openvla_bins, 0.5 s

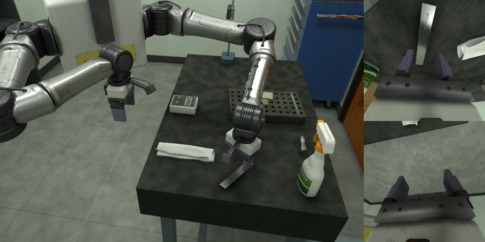R -184 -39 920, 1 79 62, -16 61 -78, 80. L 183 125 908, 0 78 63, -69 -46 56, 48. Base. Camera 722, -1 -79 -62

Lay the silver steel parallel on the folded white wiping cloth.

128 128 128 128 128 128 217 128 132 129 126 128 126 131 128 128 128
